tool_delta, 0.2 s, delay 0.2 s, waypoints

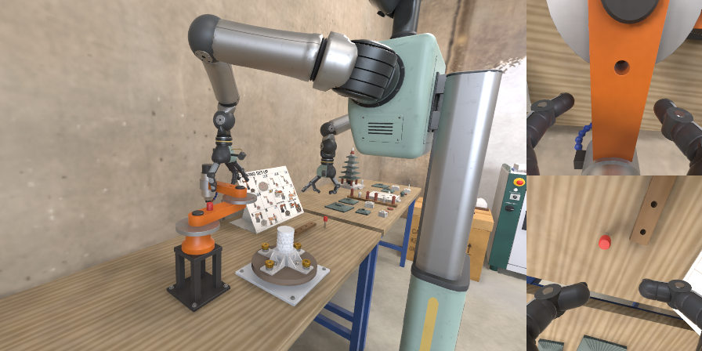R 315 315 1201, 0 100 0, -95 0 30, 39, tips 0 -29 129, 23 102 129, 0 28 131, -23 103 129. L -138 217 895, 0 100 -1, -63 -1 -78, 72, tips 0 46 145, 23 -102 129, 0 -44 147, -23 -103 129. Base. Camera 496, 1 19 98, 100 -4 0

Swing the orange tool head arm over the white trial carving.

R501500499499500500500t500499499i500499501m500500499r500500500 L500500500500499500490t500495500i500500500m500505500r500500500 B500501500
